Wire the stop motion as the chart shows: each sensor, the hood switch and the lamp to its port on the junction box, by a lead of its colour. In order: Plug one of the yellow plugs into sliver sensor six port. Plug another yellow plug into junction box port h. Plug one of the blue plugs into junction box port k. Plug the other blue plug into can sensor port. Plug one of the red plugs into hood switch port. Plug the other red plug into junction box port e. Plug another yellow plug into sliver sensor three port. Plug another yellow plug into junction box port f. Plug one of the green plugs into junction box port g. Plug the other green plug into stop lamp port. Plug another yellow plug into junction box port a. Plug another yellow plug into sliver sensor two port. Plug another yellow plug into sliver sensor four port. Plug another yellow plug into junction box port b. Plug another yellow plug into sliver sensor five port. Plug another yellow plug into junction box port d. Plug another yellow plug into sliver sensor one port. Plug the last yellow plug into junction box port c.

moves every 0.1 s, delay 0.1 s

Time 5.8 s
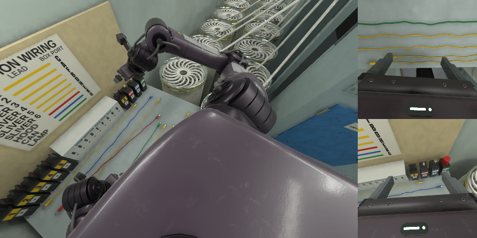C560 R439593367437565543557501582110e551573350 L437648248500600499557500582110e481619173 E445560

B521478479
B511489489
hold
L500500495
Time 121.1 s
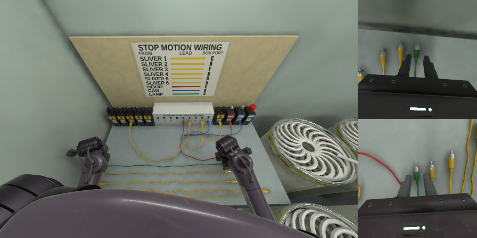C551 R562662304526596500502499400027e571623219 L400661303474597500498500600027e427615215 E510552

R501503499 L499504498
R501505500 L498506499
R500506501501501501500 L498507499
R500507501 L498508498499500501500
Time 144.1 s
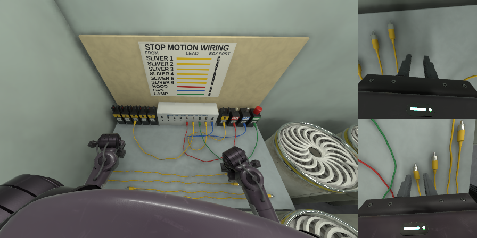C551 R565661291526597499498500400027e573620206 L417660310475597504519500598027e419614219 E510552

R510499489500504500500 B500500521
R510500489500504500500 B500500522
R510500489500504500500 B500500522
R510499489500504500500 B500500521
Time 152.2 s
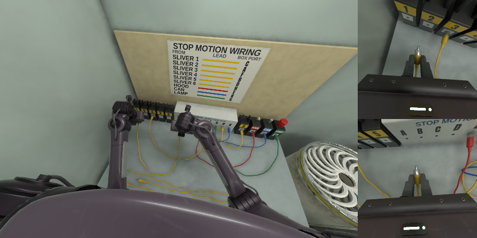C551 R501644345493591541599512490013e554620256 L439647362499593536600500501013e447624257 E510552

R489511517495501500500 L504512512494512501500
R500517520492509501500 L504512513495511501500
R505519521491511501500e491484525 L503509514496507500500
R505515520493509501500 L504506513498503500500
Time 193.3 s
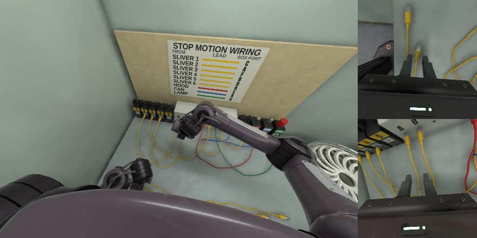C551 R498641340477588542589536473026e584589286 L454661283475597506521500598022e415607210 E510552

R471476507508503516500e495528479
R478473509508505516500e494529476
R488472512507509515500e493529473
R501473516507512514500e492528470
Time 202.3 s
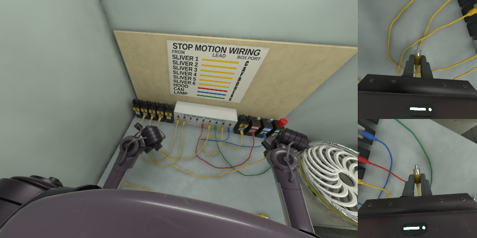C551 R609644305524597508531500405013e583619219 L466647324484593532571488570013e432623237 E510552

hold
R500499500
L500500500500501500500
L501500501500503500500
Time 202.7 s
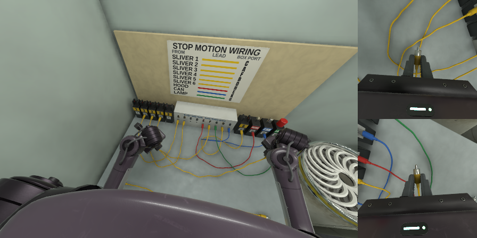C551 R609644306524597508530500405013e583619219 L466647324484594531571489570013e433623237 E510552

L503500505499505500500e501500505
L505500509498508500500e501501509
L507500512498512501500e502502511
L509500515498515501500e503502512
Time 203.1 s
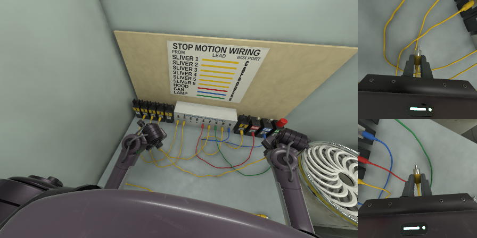C551 R609644306524597508530500405013e583619219 L468648328487594531578491562013e434624239 E510552

L510500518499517501500e504501514
L511500520499518501500e504501515
L510499521500519501500e504501516
L509498522501519501500e504501516
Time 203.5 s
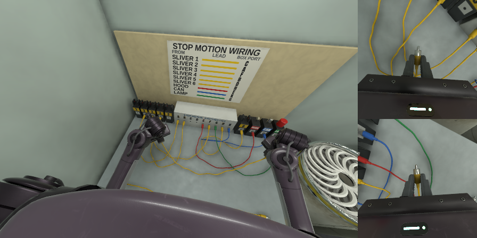C551 R609644305524597508530500405013e583619219 L473648336493595531591493540013e435624245 E510552

L509497522501519502500e504501517
L508497521502518503500
L506497520502517503500e503499515
L504497518502515503500
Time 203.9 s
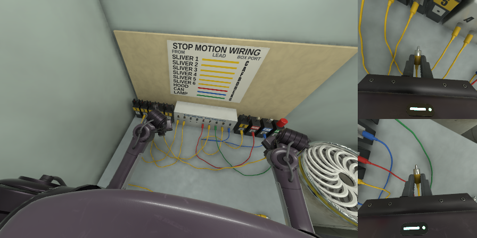C551 R609644305524597508530500405013e583619219 L477647346499594534599496513013e438625252 E510552

L503497514502512503500
L502497510502509502500e501500508
L501497507502506501500
hold
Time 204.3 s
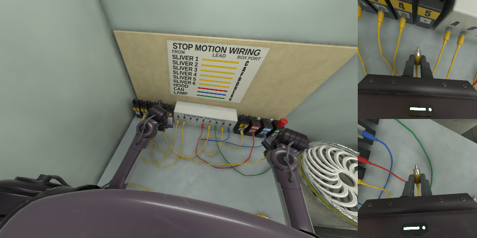C551 R609644305524597508530500405013e583619218 L479646352501593535600500497013e439624256 E510552

hold
hold
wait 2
L498499499
hold
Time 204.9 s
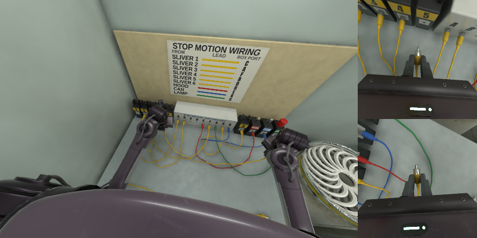C551 R609644305524597508530500405013e583619219 L479646353502593536600500495013e439624257 E510552

hold
hold
R493499504500497500500 L499500500500501500500
R485499510500494500500 L500501500
R477498515501491499500 L500501501499501500500
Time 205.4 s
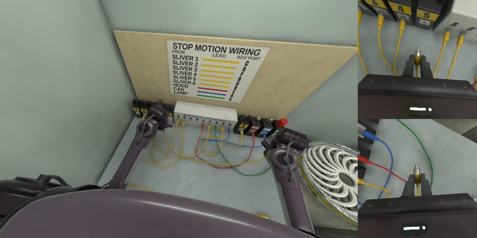C551 R608644306524597508532500405013e583619219 L479646353502593536600500494013e439624257 E510552

R473498517501489500500 L499501502499501500500
R471498517501488500500 L500502503499502500500
R470498517501488500500 L500503503498502500500
R469497517501488500500 L500503503498502500500
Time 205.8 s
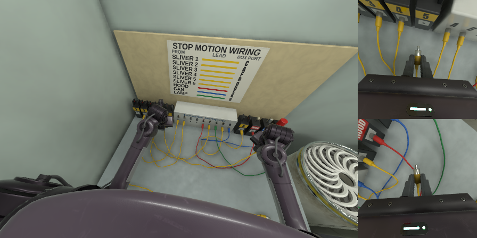C551 R597644314523597513547501412013e583620223 L479647354503594535600500492013e441624257 E510552

R470497517500489500500 L501503503499502500500
R471497517500489500500 L500503504499502500500
R471498517501488500500 L500503504499502500500
R471498517501488500500 L500503503499502500500
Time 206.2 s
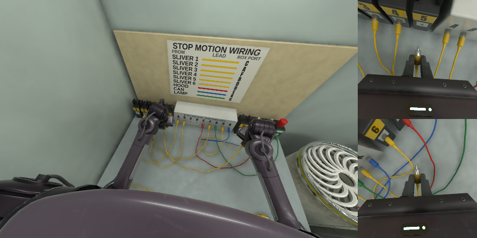C551 R586643321521596516560500420013e581621229 L479648356503594533599500489013e444624259 E510552

R470498517501488500500 L500502503499502500500
R470498517501488500500 L500503503499502500500
R470499516501488500500 L500503503498502500500
R469501515500488500500 L500503503498502500500
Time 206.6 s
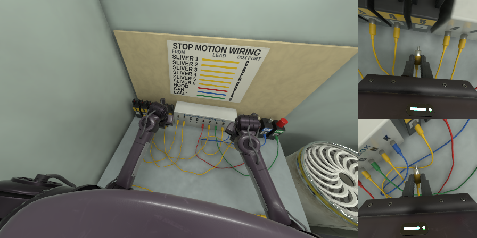C551 R571642330517596521575501434013e578621236 L480650358504595530599500486013e446624260 E510552

R468502513500488500500 L500503503499502500500
R468502511501489500500 L500502503499502501500
R467501510501489500500 L500502503499502501500
R468501511501488500500 L500502503499502500500
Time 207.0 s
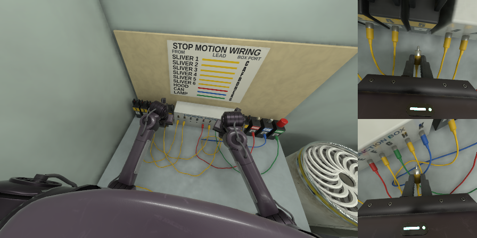C552 R559643335514596524585501447013e573622241 L480652359505596528599500483013e448623262 E510552

R468501512501488500500 L501502503499502500500
R469502512500489500500 L501502504499501500500
R469501512500489500500 L501502504
R468501510501488500500 L501502504
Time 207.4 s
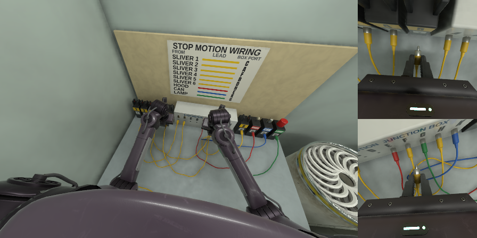C551 R543644342510596527593501464013e568622247 L480653362505596526598500480013e449623265 E510552

R469502509501489500500 L501500504
R475507511500492500500 L501500504
R482513514499496500500 L501500504
R487518516498498501500 L501500504
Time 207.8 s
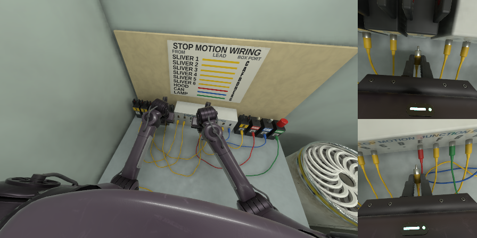C551 R531646347506596528598500480013e561621252 L481654364505596526598500480013e450622266 E510552

R492519517498500501500 L500500503
R497513516 L500500502
R501506514
R501502507 L501499499
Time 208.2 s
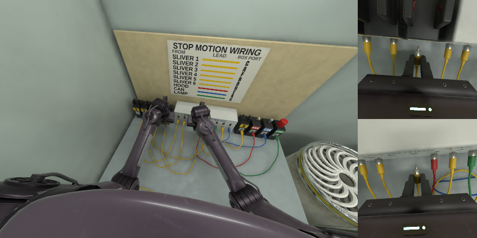C552 R527654355505597525598500481013e556619258 L481654365505597526598500480013e450622268 E510552

hold
hold
hold
R501499499
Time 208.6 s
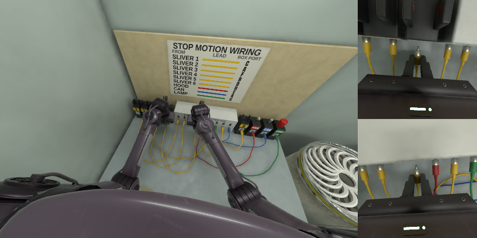C552 R527655357505597526598500481013e555618259 L481654366505596526598500480013e450622268 E510552

hold
hold
R501498498 L501499499
hold
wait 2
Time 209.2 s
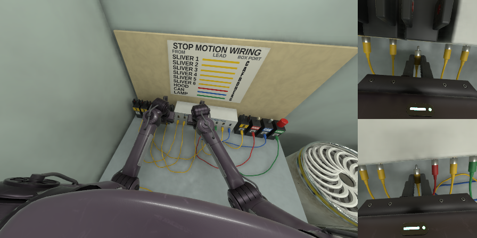C552 R527654357505597526598500481013e555618259 L481654366505596526598500480013e450622268 E510552

R501500501 L502499501
R501500503 L503499503
R501500503 L502499504
R500499502 L501500503
L501499501
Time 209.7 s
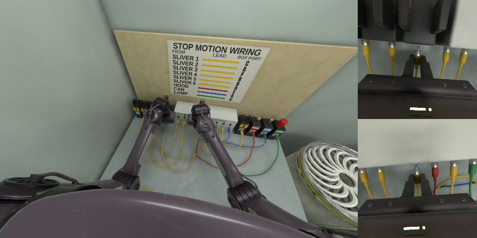C552 R527655358505597526598500481013e555618260 L482655367505596526598500480013e450621269 E510552

R500499499
hold
hold
hold
R501499500
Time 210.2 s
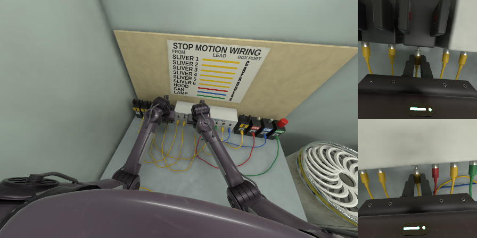C552 R527655358505596526598500481013e554618260 L482655368505596526598500480013e450621270 E510552

R501499501
R501499502
R501500503
R502500504
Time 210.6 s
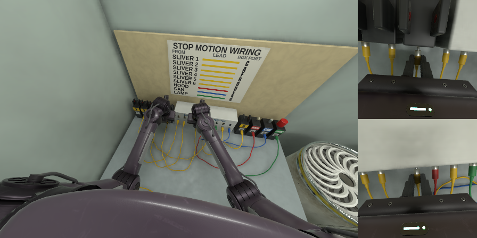C552 R527654359505597526598500481013e554617261 L482655368505596526598500480013e450621270 E510552

R502500505
R502500506
R502500507
R502500508
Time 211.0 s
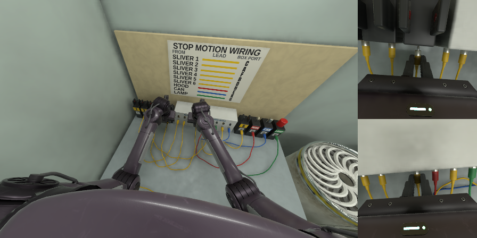C551 R528655361505597525598500481013e553617263 L482654368505596526598500480013e451621271 E510552

R502500508
R502500508
hold
hold
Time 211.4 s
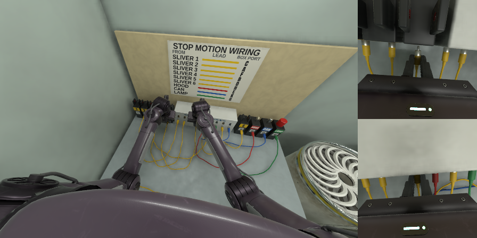C551 R528655363505597524598500481013e553616265 L482654369505596526598500480013e451621272 E510552

R502500506
R501500504
R501500502
R500500500
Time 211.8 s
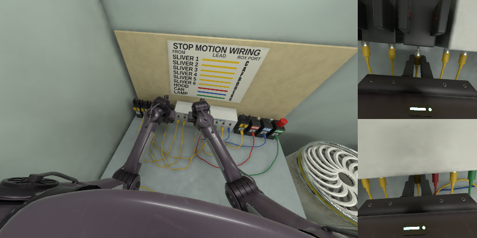C551 R528655362505597525598500480013e553616264 L482655369505596526598500480013e451621271 E510552

R500500498
R499500496
hold
hold
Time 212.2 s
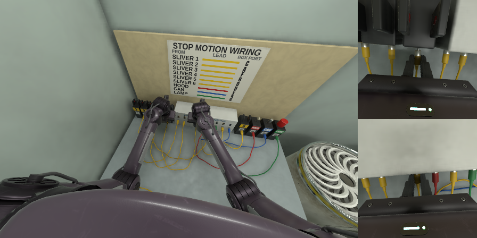C552 R528654361505596526598500480013e554617262 L482655368505597526598500480013e450621270 E510552

R499500496499500500514
hold
hold
hold
hold
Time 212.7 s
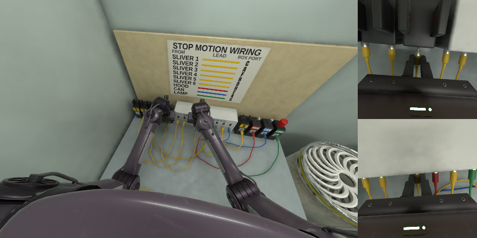C552 R528655361505596526598500480013e554617261 L482655367505597526598500480013e450621269 E510552

hold
R501497499
R501490497
R499482494
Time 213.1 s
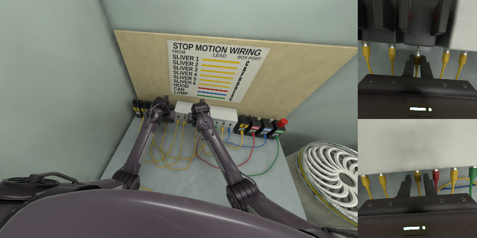C552 R527654360505597525598500480027e554617262 L482655368505596526598500480013e451621270 E510552

R498479484
R497480474
R499487467500502500500
R503494464500505500500
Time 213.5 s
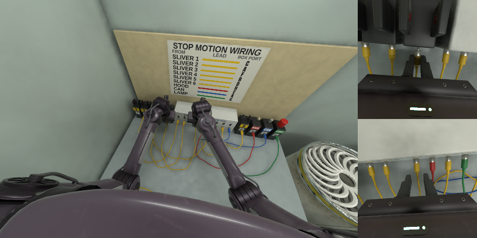C552 R526646354505597526598500480027e556618259 L482655368505596526598500480013e451621270 E510552

R511499466500510500500
R519500470501515500500
R523500471501517500500
R523500470500517500500
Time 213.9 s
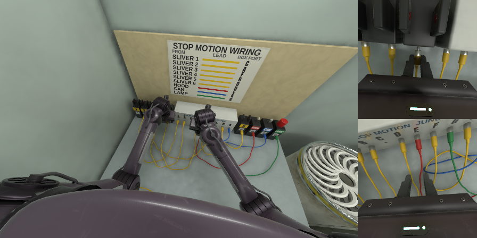C551 R531645340509596526594501466027e566621250 L482655368505596526598500480013e451621270 E510552

R522500470500517501500
R522500470501517500500
R522500470501516500500
R522499471501516500500
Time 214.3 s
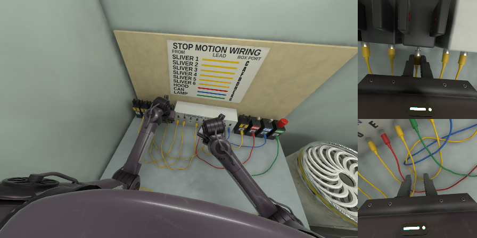C551 R541645326514596524582502443027e578620242 L482655368505596526598500480013e450621270 E510552

R522499471500517500500
R522500470500517500500
R522500470501516500500
R521500471501516500500
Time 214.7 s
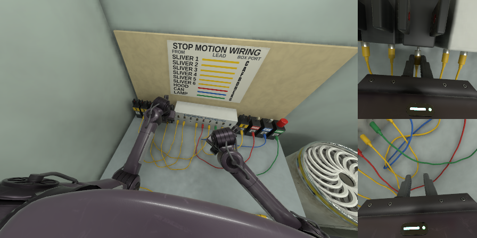C551 R549645315519596521567503426027e589617233 L482655368505596526598500480013e450621270 E510552

R517499477500513500500
R512499485500509500500
R506500493
hold
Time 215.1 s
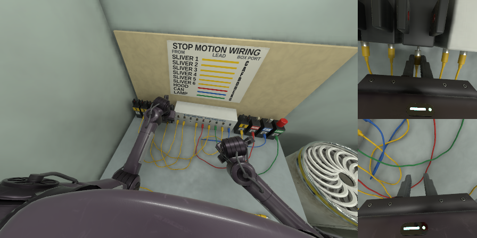C551 R558645304523596518549504413027e597613226 L482654368505596526598500480013e450621271 E510552

R499499499
R499499499
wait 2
R499500499
R498500499
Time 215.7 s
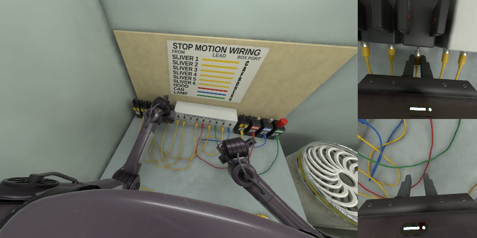C551 R559645304523596517548504412027e597612226 L482655368505596526598500480013e450621270 E510552

hold
hold
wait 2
R499500498500501501500
R498502496500502502500
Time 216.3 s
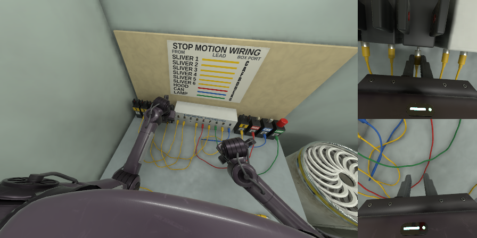C551 R558645304523596517548504412027e597612226 L482655368505596526598500480013e450621270 E510552

R498503495501503503500e494503491
R498504493501504504500e490505485
R498506490501506505500e486506479
R500508488501507505500e484506474
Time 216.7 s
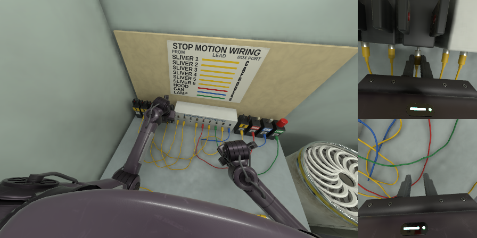C551 R558647301519597517543508410027e595614221 L482655368505596526598500480013e450621270 E510552

R503510485500509505500e482504471
R506511482500510506500e480502467
R510512478500511505500e478499463
R514513475500513503500e478496461
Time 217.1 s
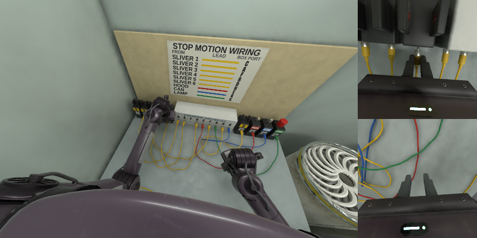C551 R560652294512598515529511405027e587615208 L482655368505596526598500480013e450621270 E510552

R518513471499514502500e478491461
R522513467498514501500e477487461
R524512464498514500500e478484462
R526511461497513498500e480481465
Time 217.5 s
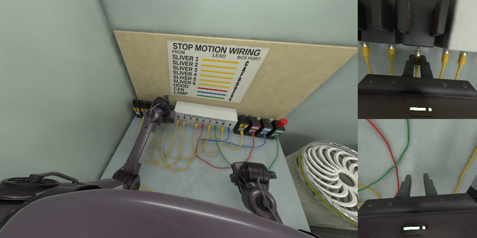C551 R567657283512599511510510401027e577611190 L482655368505596526598500480013e450621271 E510552

R527509459497513496500e482478467
R527506459497512495500
R525504460496510495500e487477476
R523502464496508495500
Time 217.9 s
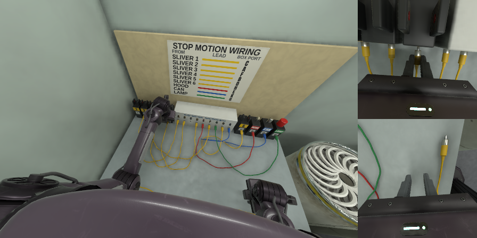C551 R581661263518598503489505401027e567601174 L482654368505596526598500480013e450621271 E510552

R519501468496506496500
R516499474497505496500
R511498480498504497500e496487491
R507499488499502498500
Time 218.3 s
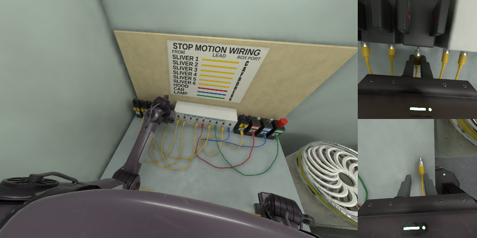C551 R589662251524597496480501402027e562593167 L482655368505596526598500480013e450621271 E510552

R502500494
hold
hold
R500499500 L498499499
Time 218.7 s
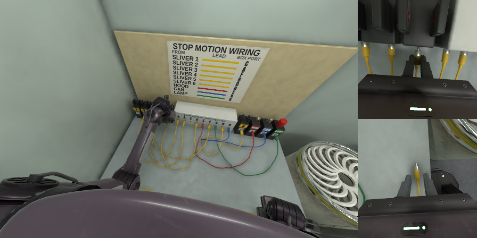C551 R590662249525597495479501402027e561590165 L482655368505596526598500480013e450621271 E510552

L497500499
L498500499
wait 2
L500499500
hold
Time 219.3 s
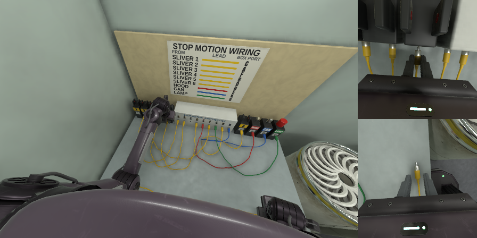C551 R590662249525597495479501402027e561591165 L482655368505596526598500480013e450621271 E510552

L500499501
L500499502
L501499503
L501499504
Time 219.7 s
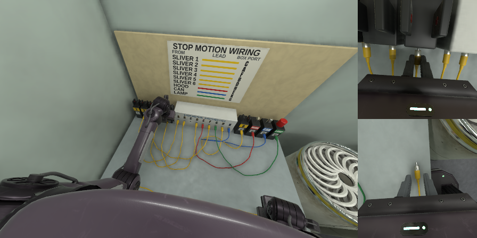C551 R590662249525597495479501402027e561591165 L482655369505597526598500480013e450621272 E510552

L501499505
L502499506
L502499507
L502499508
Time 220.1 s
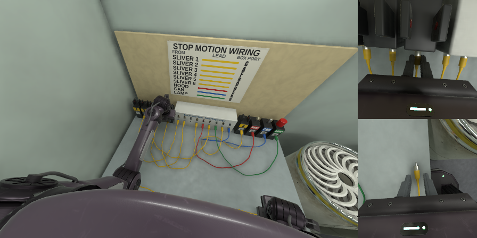C551 R590662249525597495479501402027e561591166 L482655371505597525598500480013e451620274 E510552

L502499509
L502499508
L502499508
hold
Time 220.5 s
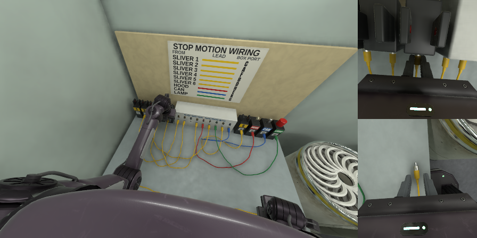C551 R590662249525597495479501402027e561591167 L483655372504597524598500480013e452620276 E510552

L501499506
L501499504
L500499502
L501500500
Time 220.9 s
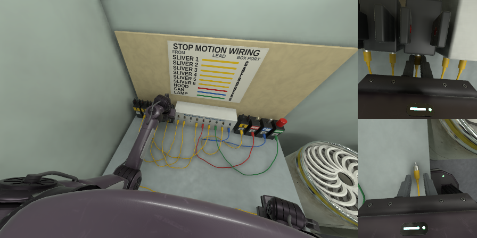C551 R590662249525597495479501402027e561591166 L482655372505597525598500480013e451620275 E510552

L500500498
L500500496
hold
hold
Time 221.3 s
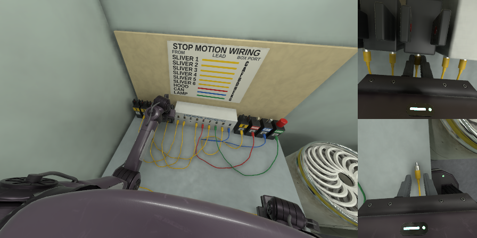C551 R590662249525597495479501402027e561591165 L482655371505596526598500481013e451621273 E510552

hold
L500500496499501500514
hold
hold
hold
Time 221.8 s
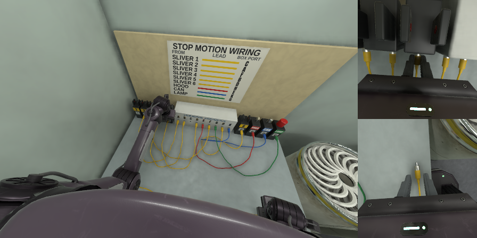C551 R590662248525597495479501402027e560591165 L482655371505596526598500480013e450621272 E510552

hold
hold
hold
hold
